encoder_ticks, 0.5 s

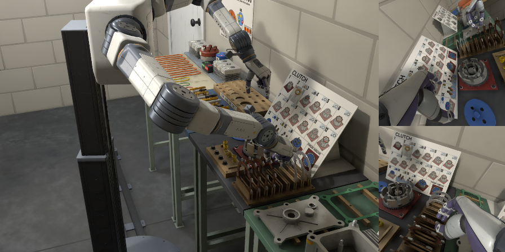R joints 66 62 -98 97 86 -22 18, 530 -230 1001, -13 36 -92, 94 34 0, 10, tips 15 34 125, 24 59 125, 6 59 125, -10 40 66, -22 39 60. L joints 97 51 -125 109 59 -27 37, 531 173 1062, 0 0 -100, -76 64 0, 50, tips 15 -2 125, 15 -92 126, 7 -43 74, -10 -41 66, -22 -39 59. Torso joints 899. Base. Camera 290 -1412 1746, -2 89 -46, 100 1 -2
2801,2750,935,3151,3029,1803,2254,10,15,34,125,24,59,125,6,59,125,-10,40,66,-22,39,60,3155,2624,622,3288,2723,1741,2472,50,15,-2,125,15,-92,126,7,-43,74,-10,-41,66,-22,-39,59,899,0,0,2048

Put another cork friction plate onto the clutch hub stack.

2778,2730,929,3136,2994,1826,2280,0,15,44,125,24,51,126,6,51,126,-10,40,66,-22,39,60,3155,2624,622,3288,2723,1741,2473,51,15,-2,125,15,-92,126,7,-44,73,-10,-41,66,-21,-39,59,899,0,0,2048
